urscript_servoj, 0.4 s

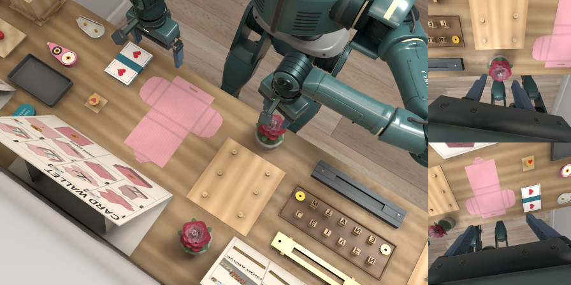R joints 87 49 -60 119 -78 115 -107, 367 -198 251, 0 0 -100, 0 -100 0, 110. L joints 102 41 -91 130 -79 90 -105, 318 117 176, 0 0 -100, -25 -97 0, 54. Torso joints 397. Base. Camera 769 217 1120, -30 -19 -94, -56 83 2
servoj([1.5105, 0.8498, -1.0487, 2.0844, -1.3593, 2.0029, -1.8708]) # right
rq_move(0) # right
servoj([1.7720, 0.7151, -1.5820, 2.2674, -1.3781, 1.5626, -1.8412]) # left
rq_move(130) # left
set_torso([0.397])
set_base([0.000, 0.000, 0.0000])

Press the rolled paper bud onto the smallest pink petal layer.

servoj([1.8181, 0.7384, -1.5375, 2.2075, -1.3054, 1.6171, -1.8422]) # left
rq_move(71) # left
set_base([0.000, 0.000, 0.0001])
